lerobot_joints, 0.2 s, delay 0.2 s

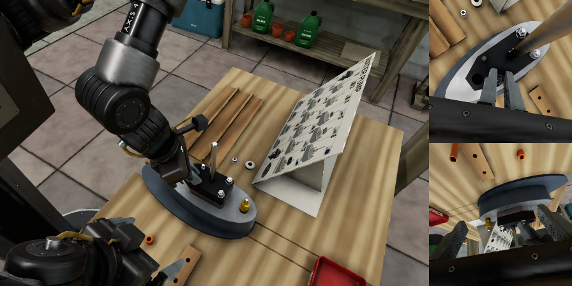R joints 96 27 -93 122 -53 -9 111, 469 -9 992, 17 56 -81, -96 29 0, 110. L joints 118 5 -127 128 -69 -11 59, 474 174 945, 37 24 -90, 54 -84 0, 12. Torso joints 716. Base. Camera 602 -128 1468, -18 61 -77, 94 34 5
{"right_j1.pos": 96.0, "right_j2.pos": 26.8, "right_j3.pos": -93.2, "right_j4.pos": 121.8, "right_j5.pos": -53.1, "right_j6.pos": -9.2, "right_j7.pos": 110.5, "right_grip.pos": 100, "left_j1.pos": 117.5, "left_j2.pos": 5.5, "left_j3.pos": -127.0, "left_j4.pos": 127.8, "left_j5.pos": -69.4, "left_j6.pos": -10.8, "left_j7.pos": 58.6, "left_grip.pos": 11, "t1.pos": 715.6, "forward.pos": 0.0, "left.pos": 0.0, "turn_left.pos": 0.0}

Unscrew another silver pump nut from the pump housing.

{"right_j1.pos": 96.0, "right_j2.pos": 26.8, "right_j3.pos": -93.2, "right_j4.pos": 121.8, "right_j5.pos": -53.1, "right_j6.pos": -9.2, "right_j7.pos": 110.5, "right_grip.pos": 100, "left_j1.pos": 116.8, "left_j2.pos": 2.3, "left_j3.pos": -126.5, "left_j4.pos": 121.3, "left_j5.pos": -72.2, "left_j6.pos": -0.6, "left_j7.pos": 73.3, "left_grip.pos": 0, "t1.pos": 715.6, "forward.pos": 0.0, "left.pos": 0.0, "turn_left.pos": 0.0}
